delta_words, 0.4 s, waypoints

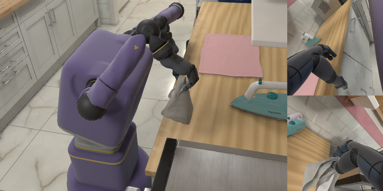R 95 552 767, 9 100 -5, 83 -10 -55, 0, tips 17 35 103, 26 48 105, 7 48 105. L 88 784 1286, 9 99 6, -47 -1 88, 75, tips 17 5 106, 26 -86 107, 7 -86 107. Camera 1730, -4 61 79, 100 6 0

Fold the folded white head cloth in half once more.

R down 10 away 40 tipnear 1 ccw 25 tipleft 1t502508497i500494497m500498499 L near 1 tipaway 0 open 1t500500500i500501500m500501500
